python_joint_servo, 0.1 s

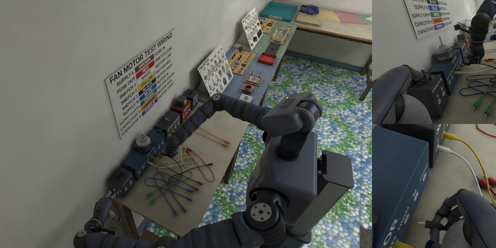R joints 81 24 -112 81 -120 71 -1, 622 -149 39, 46 33 -82, -11 -90 -42, 0, tips 17 37 104, 19 55 109, 7 45 63, -10 43 55, -22 42 51. L joints 64 32 -56 28 132 -85 -75, 638 244 152, -16 -58 -80, -44 76 -47, 96, tips 15 12 123, 21 -106 124, 4 -106 125, -13 -107 122, -28 -104 102. Torso joints 733. Camera 187 613 1166, 25 -66 -70, -93 -37 1
right.servo_j([1.411, 0.425, -1.950, 1.417, -2.093, 1.237, -0.010])
right.gripper.move(0.000)
right.move_thumb(0.017, 0.037, 0.104)
right.move_index(0.019, 0.055, 0.109)
right.move_middle(0.007, 0.045, 0.063)
right.move_ring(-0.010, 0.043, 0.055)
right.move_little(-0.022, 0.042, 0.051)
left.servo_j([1.124, 0.551, -0.981, 0.491, 2.309, -1.488, -1.314])
left.gripper.move(0.096)
left.move_thumb(0.015, 0.012, 0.123)
left.move_index(0.021, -0.106, 0.124)
left.move_middle(0.004, -0.106, 0.125)
left.move_ring(-0.013, -0.107, 0.122)
left.move_little(-0.028, -0.104, 0.102)
torso.move(0.733)

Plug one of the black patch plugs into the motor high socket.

right.servo_j([1.408, 0.420, -1.951, 1.404, -2.094, 1.231, -0.021])
right.move_thumb(0.020, 0.053, 0.096)
right.move_index(0.023, 0.037, 0.096)
right.move_middle(0.007, 0.045, 0.062)
right.move_ring(-0.010, 0.043, 0.056)
left.servo_j([1.124, 0.551, -0.981, 0.489, 2.309, -1.488, -1.314])
